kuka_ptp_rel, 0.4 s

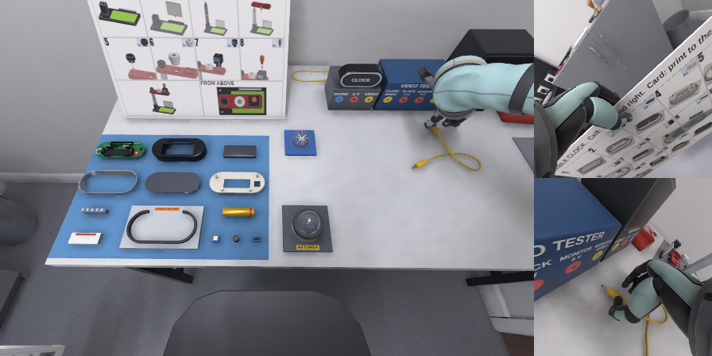R joints 93 75 -101 94 86 -90 161, 572 -426 816, 16 3 -99, 16 -99 0, 11, tips 15 23 90, 15 56 92, 5 36 62. L joints -62 12 52 105 60 -49 48, -127 631 732, -1 -1 -100, -1 -100 1, 0, tips 13 -38 103, 17 -47 104, 3 -47 104. Torso joints 171. Base. Head 0 49. Camera 178 0 1267, 48 0 -88, 0 -100 0

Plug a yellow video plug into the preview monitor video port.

R: PTP_REL {A1 -1.57, A2 -1.90, A3 -0.26, A4 -1.79, A5 -0.55, A6 0.64, A7 1.43}
R: GRIP(10.8)
L: PTP_REL {A1 -0.03, A2 0.02, A3 0.00, A4 -0.04, A5 0.07, A6 0.04, A7 -0.06}
